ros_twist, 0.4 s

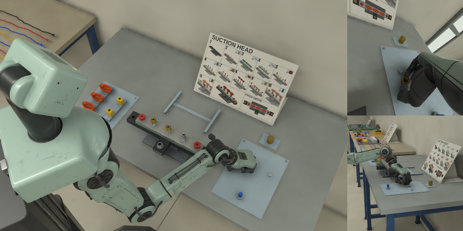R 620 30 4, 0 0 -100, 97 -24 0, 11, tips 22 34 129, 24 75 131, 8 52 90, -13 48 79. Base. Camera 104 -464 1326, 24 54 -81, 89 -45 -4

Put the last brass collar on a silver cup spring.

twist: {linear: {x: 0.000, y: 0.000, z: 0.016}, angular: {x: 0.00, y: 0.00, z: 0.00}}
gripper: {position: 0.000}
thumb: {thumb_x: 0.002, thumb_y: 0.013, thumb_z: -0.002}
index: {index_x: 0.002, index_y: -0.014, index_z: -0.004}
middle: {middle_x: 0.000, middle_y: -0.001, middle_z: -0.015}
ring: {ring_x: 0.000, ring_y: 0.000, ring_z: -0.015}
cmd_vel: {linear: {x: 0.000, y: 0.000}, angular: {z: 0.000}}
